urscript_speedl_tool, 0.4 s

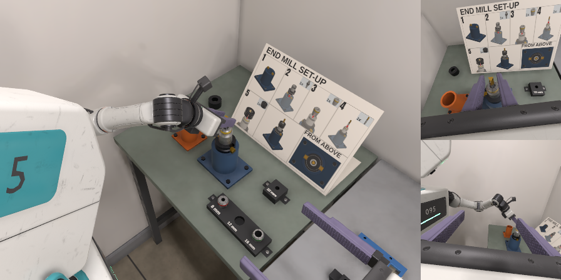R 102 500 230, -65 7 76, 76 1 65, 128. L 36 697 671, 51 67 54, 73 0 -69, 30. Camera 918, -1 76 65, 100 1 0

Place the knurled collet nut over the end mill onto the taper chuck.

speedl(in_tool([0.000, 0.000, 0.000, 0.00, 0.00, 0.00]), a=5) # right
rq_move(0) # right
speedl(in_tool([0.058, -0.033, -0.064, 0.00, -0.02, 0.00]), a=5) # left
rq_move(116) # left
